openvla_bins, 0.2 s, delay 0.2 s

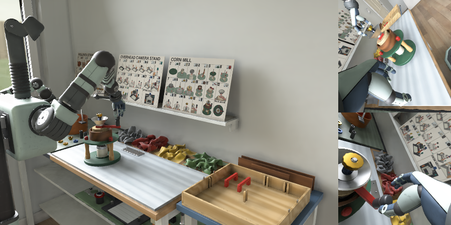R -270 19 1535, 2 97 25, 20 -25 95, 53, tips 12 6 105, 20 71 106, 5 72 105, -8 34 56. L -613 69 1655, 1 97 25, -97 -5 22, 40, tips 13 -3 104, 13 -75 106, 5 -36 62, -8 -34 55. Base. Camera 657, -1 -97 -25

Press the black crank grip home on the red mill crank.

128 129 126 128 128 128 112 128 129 128 128 128 128 128 128 128 128 128 128 128 128 128 128 128 128 126 128 128 128 128 128 128 128 128 128 128 128 128 128 128 128
